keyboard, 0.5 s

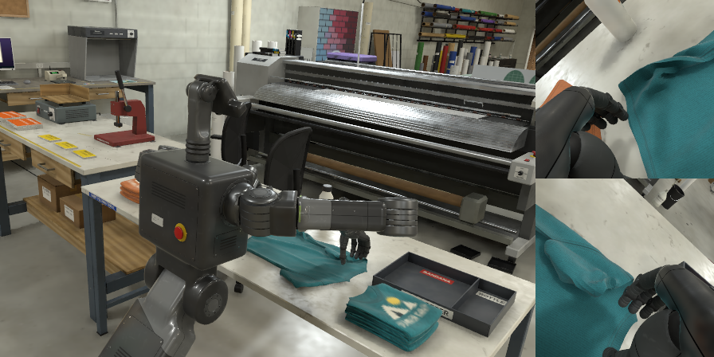R 313 723 1418, 0 100 0, 65 0 76, 49, tips 15 14 125, 21 78 125, 4 78 125, -12 79 122, -27 79 110. L 39 724 1680, 0 100 -1, -69 0 -73, 75, tips 15 -4 125, 21 -91 126, 4 -96 126, -13 -96 121, -28 -98 106. Base. Camera 778, 2 31 95, 100 -6 0

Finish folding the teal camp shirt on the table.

R> a3 r17 w28 x24 thumb 2 16 -3 index 0 -8 -1 middle 0 -4 0 little 0 0 -1 L> d40 r15 w29 x34 thumb 0 -10 0 index 0 13 0 middle 0 20 0 ring 0 21 0 little 1 17 2
